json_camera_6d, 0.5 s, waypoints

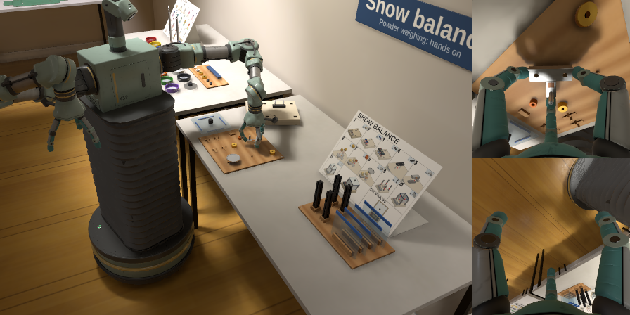R -519 -60 1326, -2 82 58, 77 -36 53, 142, tips 0 -82 147, 71 41 147, -71 41 147. L 78 -80 1849, -2 82 58, 32 55 -77, 67, tips 0 45 146, 39 -24 147, -29 -17 145. Base. Camera 1029, 2 -82 -58
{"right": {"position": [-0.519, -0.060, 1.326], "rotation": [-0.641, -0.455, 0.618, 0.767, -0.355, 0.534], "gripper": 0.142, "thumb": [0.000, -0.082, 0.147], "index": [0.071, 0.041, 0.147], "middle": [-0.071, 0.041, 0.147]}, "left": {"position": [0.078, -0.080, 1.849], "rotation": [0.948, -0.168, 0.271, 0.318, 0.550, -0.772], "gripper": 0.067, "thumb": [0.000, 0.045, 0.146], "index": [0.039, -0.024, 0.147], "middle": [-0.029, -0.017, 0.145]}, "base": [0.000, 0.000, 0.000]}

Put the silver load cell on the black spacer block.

{"right": {"position": [-0.519, -0.061, 1.326], "rotation": [-0.641, -0.455, 0.618, 0.767, -0.356, 0.534], "gripper": 0.142, "thumb": [0.000, -0.082, 0.147], "index": [0.071, 0.041, 0.147], "middle": [-0.071, 0.041, 0.147]}, "left": {"position": [0.127, -0.161, 1.919], "rotation": [0.608, -0.455, 0.651, 0.794, 0.369, -0.484], "gripper": 0.052, "thumb": [0.000, 0.035, 0.145], "index": [0.029, -0.014, 0.145], "middle": [-0.024, -0.014, 0.144]}, "base": [0.000, 0.000, 0.000]}
